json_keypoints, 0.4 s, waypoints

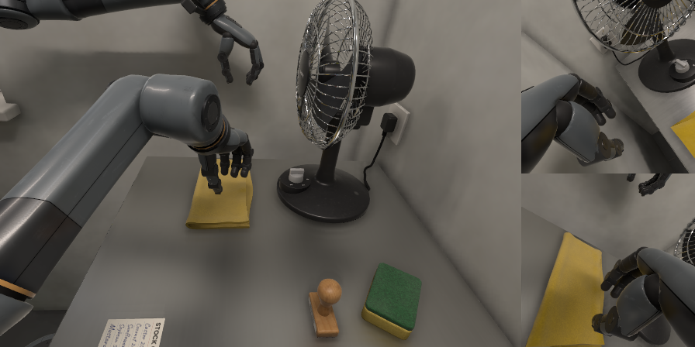R 502 -328 89, 13 0 -99, 91 41 12, 34, tips 17 21 123, 26 72 124, 6 72 125, -15 72 121. L 711 -159 202, 0 0 -100, -70 71 -1, 30, tips 17 -24 123, 26 -70 125, 6 -70 124, -15 -70 121. Camera 192 -670 403, 65 53 -55, 66 -75 6
{"right": {"points": [486.6, -328.6, 208.4, 477.7, -339.1, 86.2, 526.9, -317.1, 92.7], "thumb": [17.0, 21.3, 123.5], "index": [25.8, 71.9, 124.4], "middle": [5.6, 72.2, 124.7], "ring": [-14.8, 72.2, 120.7]}, "left": {"points": [710.1, -158.5, 321.6, 693.0, -141.1, 201.4, 728.2, -176.8, 201.7], "thumb": [16.9, -23.6, 123.3], "index": [25.6, -70.1, 124.7], "middle": [5.6, -70.3, 124.5], "ring": [-14.7, -70.4, 121.0]}}

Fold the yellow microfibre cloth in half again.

{"right": {"points": [491.7, -320.7, 195.3, 478.1, -335.0, 73.9, 517.6, -297.6, 77.3], "thumb": [17.1, 20.7, 124.1], "index": [26.0, 72.0, 124.3], "middle": [5.6, 72.8, 124.1], "ring": [-15.1, 71.8, 121.4]}, "left": {"points": [710.0, -158.0, 320.7, 692.9, -140.4, 200.6, 728.4, -176.2, 200.9], "thumb": [16.7, -23.0, 123.2], "index": [26.1, -70.5, 124.7], "middle": [5.6, -70.7, 124.4], "ring": [-14.5, -70.5, 121.0]}}
